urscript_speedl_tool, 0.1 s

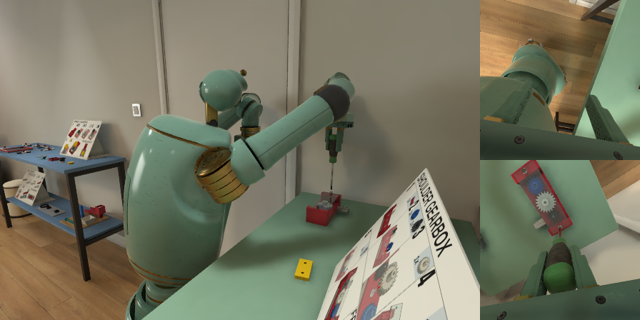R 327 172 929, -1 100 -1, -61 0 79, 29. L 33 246 941, 0 100 0, 83 0 -56, 75. Base. Camera 399, 0 22 98, 100 2 0

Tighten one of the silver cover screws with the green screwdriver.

speedl(in_tool([0.000, 0.000, 0.000, 0.04, 0.01, -2.28]), a=5) # right
rq_move(208) # right
speedl(in_tool([0.000, 0.000, 0.000, 0.00, 0.00, 0.00]), a=5) # left
rq_move(81) # left
set_base([0.000, 0.000, 0.00])
